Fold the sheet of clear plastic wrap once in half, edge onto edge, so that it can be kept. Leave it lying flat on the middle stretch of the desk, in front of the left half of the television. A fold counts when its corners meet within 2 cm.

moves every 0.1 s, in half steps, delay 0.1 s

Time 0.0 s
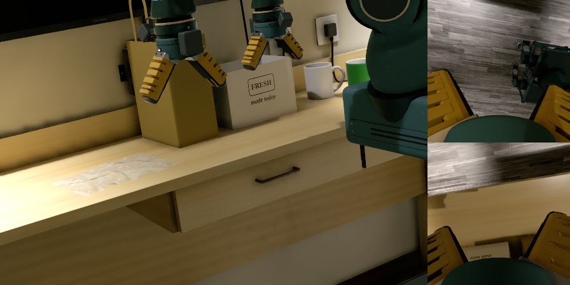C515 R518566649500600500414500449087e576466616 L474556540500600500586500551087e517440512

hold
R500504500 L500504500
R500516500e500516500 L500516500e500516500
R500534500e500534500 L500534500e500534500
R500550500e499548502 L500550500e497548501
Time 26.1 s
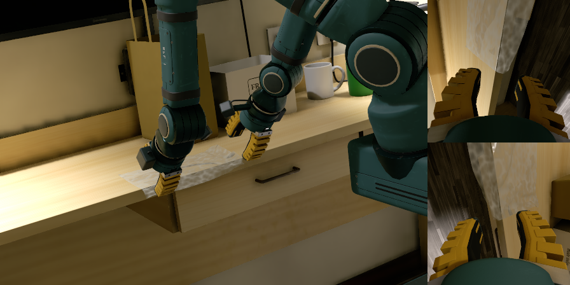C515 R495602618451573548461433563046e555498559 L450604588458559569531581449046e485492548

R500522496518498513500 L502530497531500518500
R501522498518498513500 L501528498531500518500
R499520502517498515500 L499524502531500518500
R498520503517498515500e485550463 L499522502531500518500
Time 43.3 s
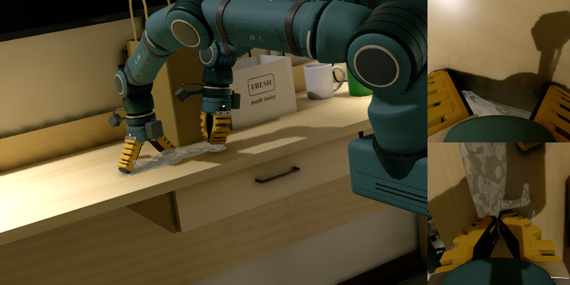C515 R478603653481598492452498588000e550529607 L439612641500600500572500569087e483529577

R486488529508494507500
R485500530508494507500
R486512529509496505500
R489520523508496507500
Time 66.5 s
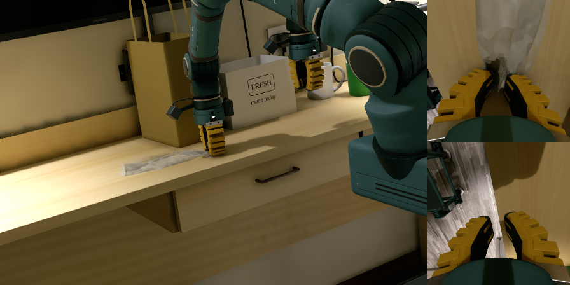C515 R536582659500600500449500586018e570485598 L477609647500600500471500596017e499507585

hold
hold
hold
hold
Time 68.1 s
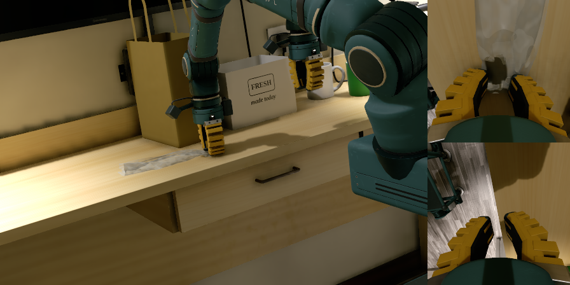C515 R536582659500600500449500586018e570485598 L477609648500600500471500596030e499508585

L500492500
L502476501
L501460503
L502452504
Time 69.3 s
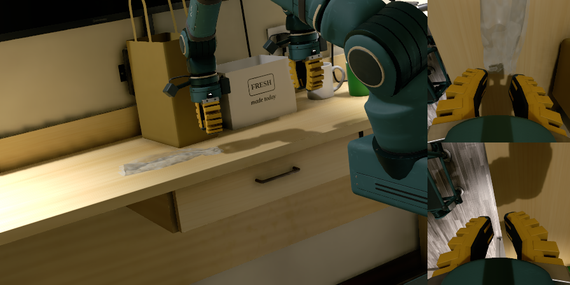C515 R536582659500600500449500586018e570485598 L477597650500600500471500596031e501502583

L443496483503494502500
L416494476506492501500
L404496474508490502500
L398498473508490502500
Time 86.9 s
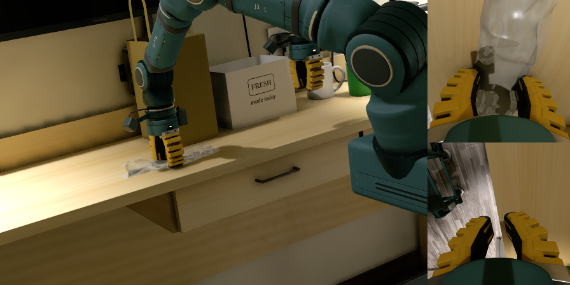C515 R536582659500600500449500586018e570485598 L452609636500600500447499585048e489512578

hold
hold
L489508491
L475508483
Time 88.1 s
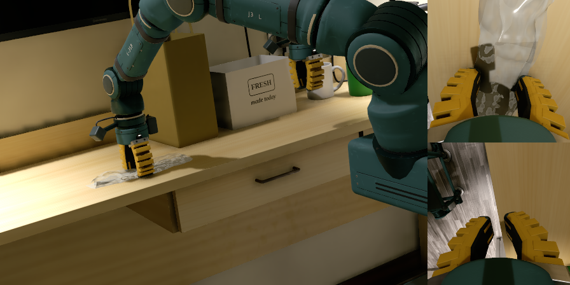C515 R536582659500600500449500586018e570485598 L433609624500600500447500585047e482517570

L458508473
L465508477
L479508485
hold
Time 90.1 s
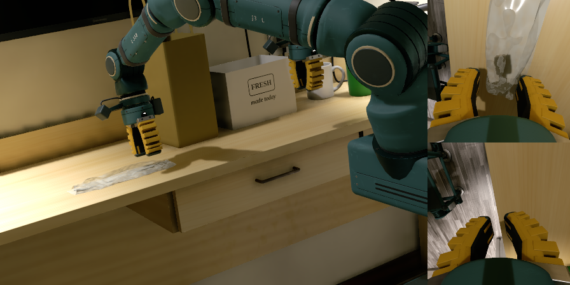C515 R536582659500600500449500586018e570485598 L442600629510598483449520584048e486519578

L507500500504514500464
L514498499509528501500
L515496497512534503500
L514498496512534503500
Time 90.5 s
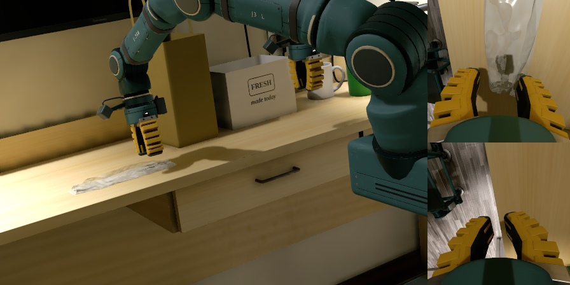C515 R536582659500600500449500586018e570485598 L444600629506599488465514593036e486514575

L511502497512534503500
L510504499512536503500
L508506498512534503500
L505508499511534502500
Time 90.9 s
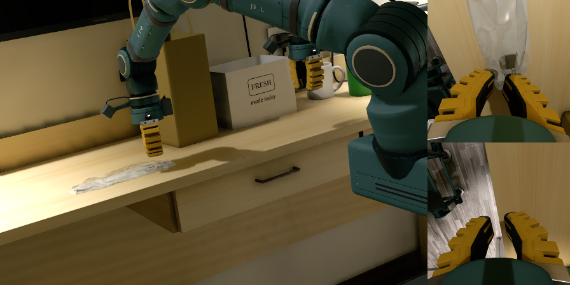C515 R536582659500600500449500586018e570485598 L446601628502600494486506599014e486509571

L504512498511534502500
L504516500511532502500e487500479
L504524500511526502500
L501532498506518501500
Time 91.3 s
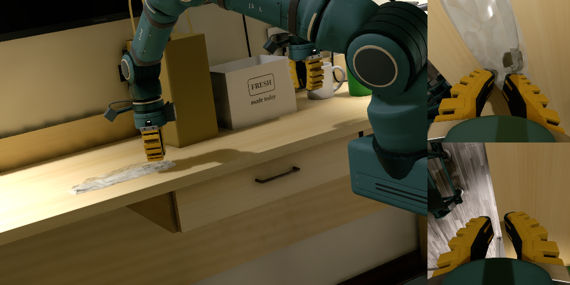C515 R536582659500600500449500586018e570485598 L447604628500600501508499600014e484509567

L501534498504510500500
L500530500
L500516500
hold
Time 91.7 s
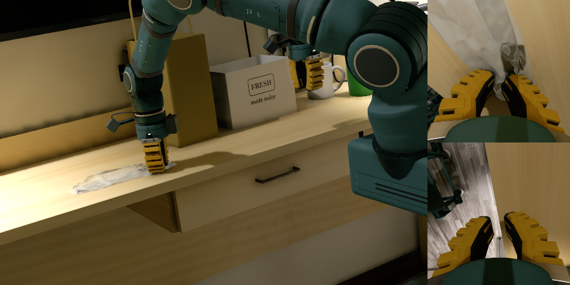C515 R536582659500600500449500586018e570485598 L447609628500600503513497599013e482512568

hold
hold
L504504514498500499540
L504504528497500501540
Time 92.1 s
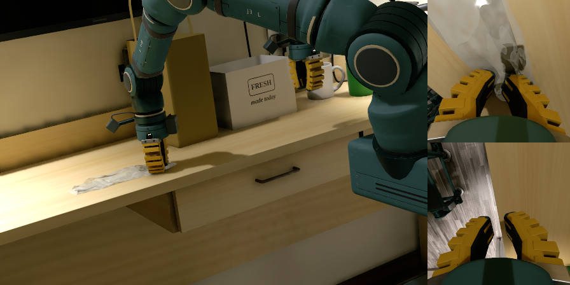C515 R536582659500600500449500586018e570485598 L447609629500600503513497599013e482512568

L506506538497500501540
L506508538497498501540
L503510523498498499524
hold
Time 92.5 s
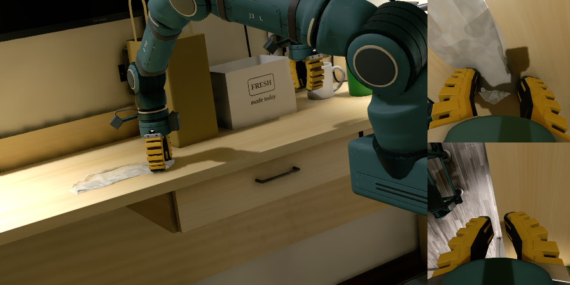C515 R536582659500600500448500586018e570485598 L448609635500600501512499599055e484516573

L500508500
hold
hold
hold
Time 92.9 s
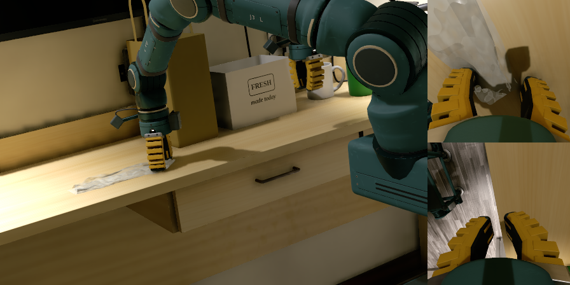C515 R536582659500600500449500586018e570485598 L448609636500600501512499599058e484516574

hold
hold
hold
L501488498500490500500
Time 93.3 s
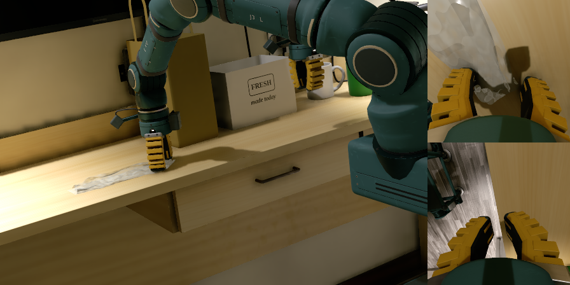C515 R536582659500600500449500586018e570485598 L448609636500600501512499599058e484516574

L504468500500478500500
L510448503500470500500
L519442504500466500500
L523446504500464500500
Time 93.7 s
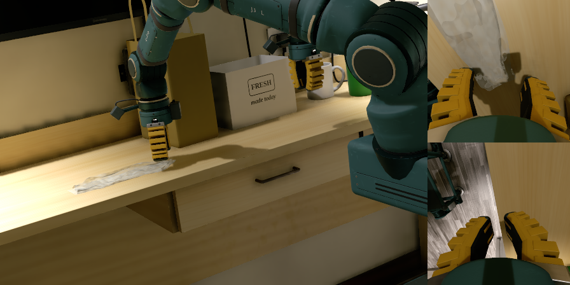C515 R536582659500600500449500586018e570485598 L450601636500600500493500600058e487509573

L526456504498466499500
L519474504498478499500
hold
hold
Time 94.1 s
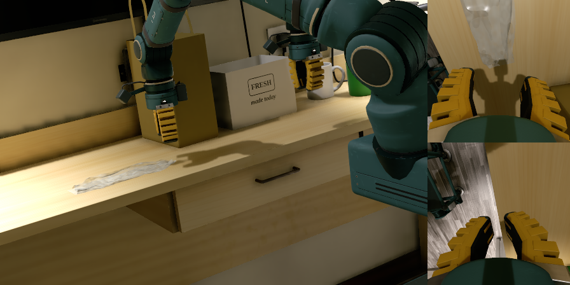C515 R536582659500600500449500586018e570485598 L453595637500600500477500597058e490504573

hold
L502510485502490501460
L501522470506478501460
L500536468508470502460
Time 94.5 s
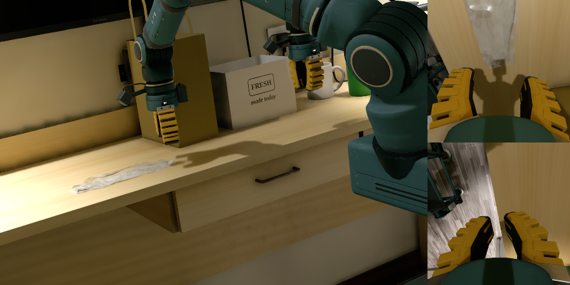C515 R536582659500600500449500586018e570485598 L454597634499600501470499596058e490503572

L498542480508472502500
L497550494503482502460e488522505
L494548503502492501475
L493538508500498500500
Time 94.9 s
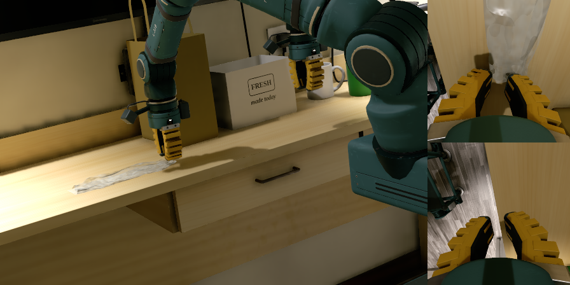C515 R536582659500600500449500586018e570485598 L453606632498600505458495590020e488506572

L495526509
L497512505500500500492
L499506502
hold
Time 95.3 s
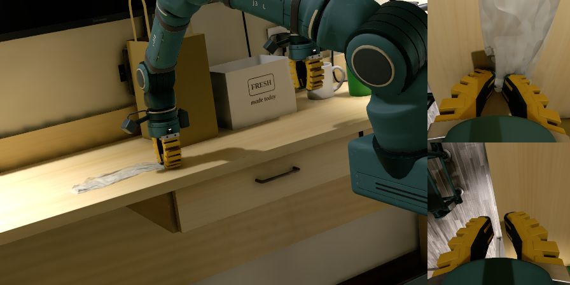C515 R536582659500600500449500586018e570485598 L452609633498600504457495590012e488509574

hold
hold
L500504500500502500496
L500504500500502500509
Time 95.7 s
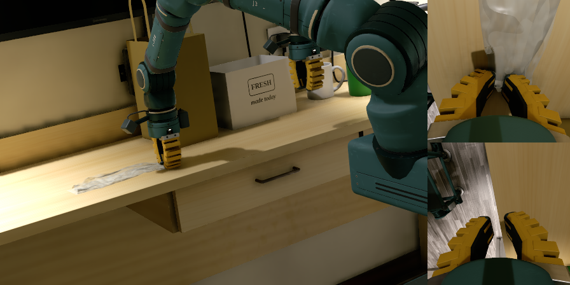C515 R536582659500600500449500586018e570485598 L452609633498600504458495590010e488509574

hold
hold
hold
hold
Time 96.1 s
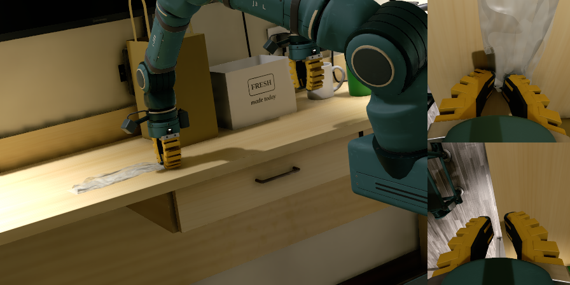C515 R536582659500600500449500586018e570485598 L452609633498600504458495591013e488509574

hold
hold
L496504507497500498514
L494504515493500496500
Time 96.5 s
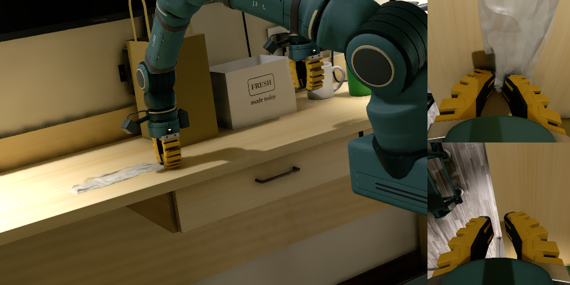C515 R536582659500600500449500586018e570485598 L452609633498600503458496591013e488510574

L495504513493500496500
hold
hold
hold
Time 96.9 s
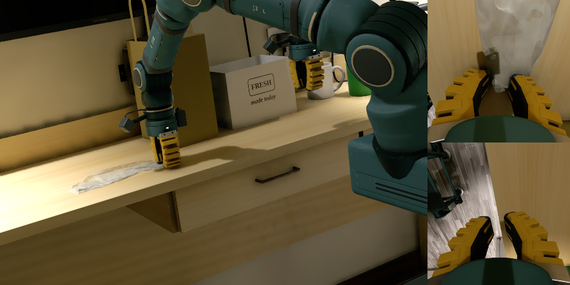C515 R536582659500600500449500586018e570485598 L451609635500600501458499591028e488512576

hold
hold
hold
hold
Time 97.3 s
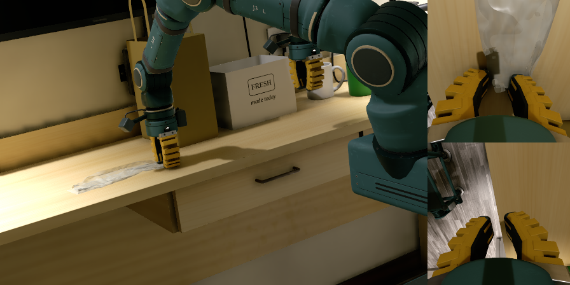C515 R536582659500600500449500586018e570485598 L451609635500600501458499591028e488512576

hold
hold
hold
hold
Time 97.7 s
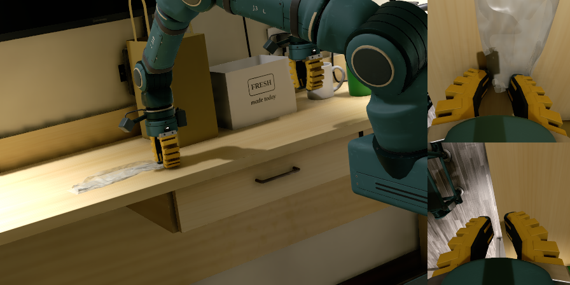C515 R536582659500600500449500586018e570485598 L451609635500600501458499591028e488512576

hold
L502486501
L503468502
L503450506
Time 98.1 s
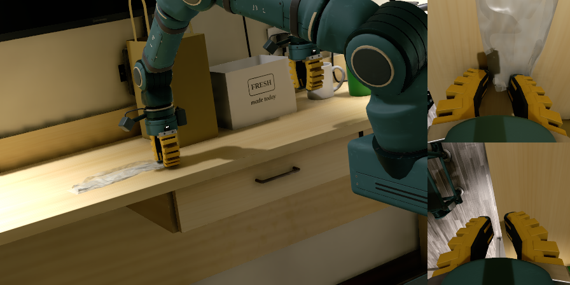C515 R536582659500600500449500586018e570485598 L451607635500600501458499591029e488510575

L504444509
L503450511
L503462511
L503480506
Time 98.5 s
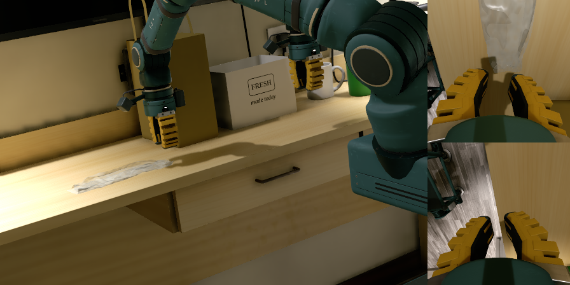C515 R536582659500600500449500586018e570485598 L452597637500600501458499591030e490506575

hold
hold
hold
hold
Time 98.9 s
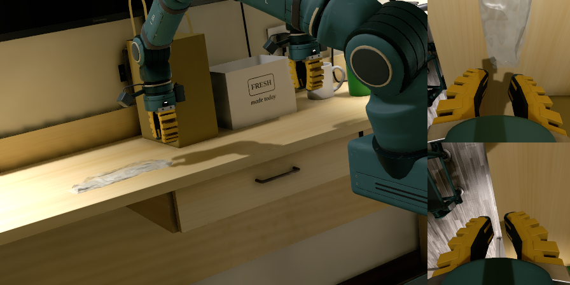C515 R536582659500600500449500586018e570485598 L452596637500600500458500591030e490505575

hold
hold
L512502507495498509526
L526504515492494518500
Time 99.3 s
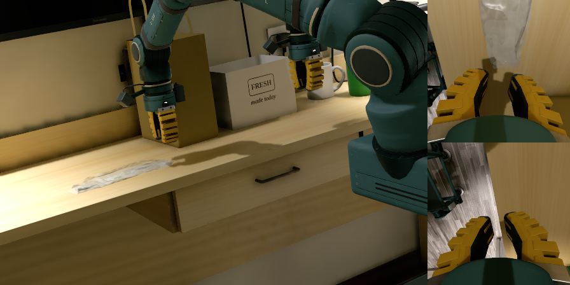C515 R536582659500600500449500586018e570485598 L452596638498600499457500590030e491505575

L536510521487492527500
L534518520483492529500
L529528517483492529500
L526532515486492529500
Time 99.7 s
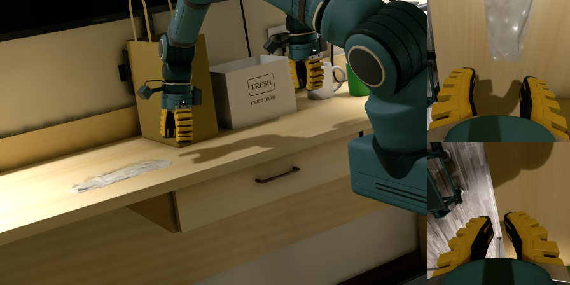C515 R536582659500600500449500586018e570485598 L459599642480597488452501588057e502504586

L519532511488492525500
L512526507490494522500
L503516502
hold
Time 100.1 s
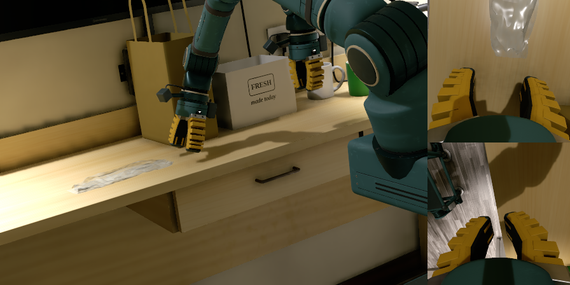C515 R536582659500600500449500586018e570485598 L462605643467592480448500586057e509508594

L500500500
hold
L499498502500500500466
L489492496504500493500
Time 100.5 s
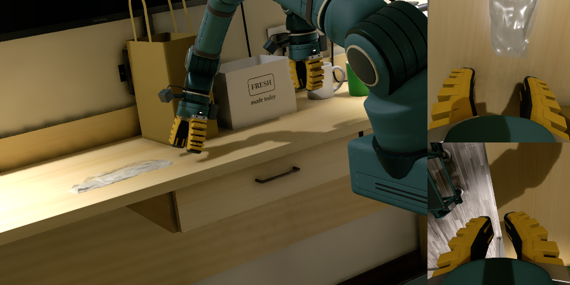C515 R536582659500600500449500586018e570485598 L462605644467592480448500586057e509508594

L478484490509500484500
L466480482513500478500
L462480482515500474500
L461488484516500472500
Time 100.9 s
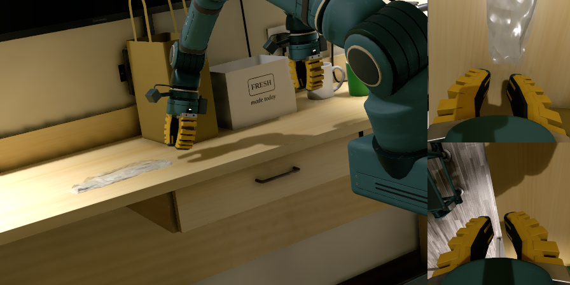C515 R536582659500600500449500586018e570485598 L456601641479597488449500586025e501506586

L464496486517500471500
L470506487516500472500
L480516491513500478500
L487528495508500486500
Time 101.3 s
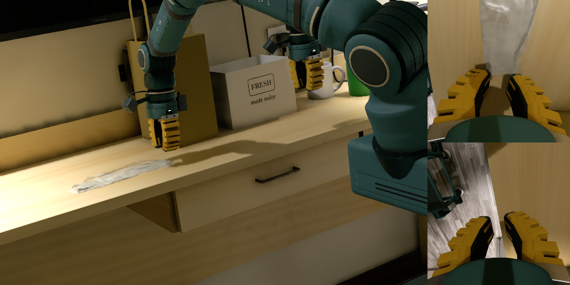C515 R536582659500600500449500586018e570485598 L450602638498600499448500586025e491509578

L494534499e480530495
L498532499
L500524500
L500518500
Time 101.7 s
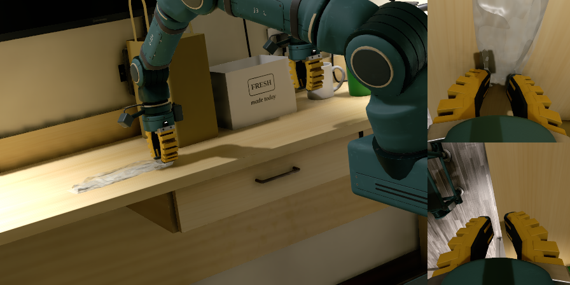C515 R536582659500600500449500586018e570485598 L449608638500600500449500586025e488514578

L500514500
hold
hold
L500506500500500500522
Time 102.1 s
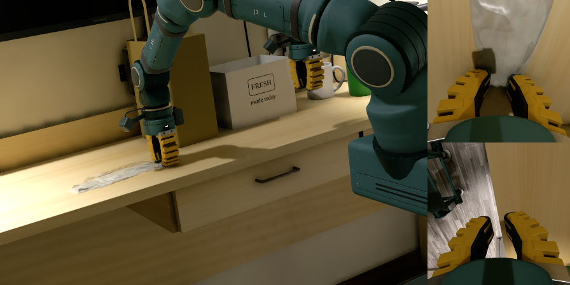C515 R536582659500600500449500586018e570485598 L449609638500600500449500586024e488515578

hold
hold
hold
hold
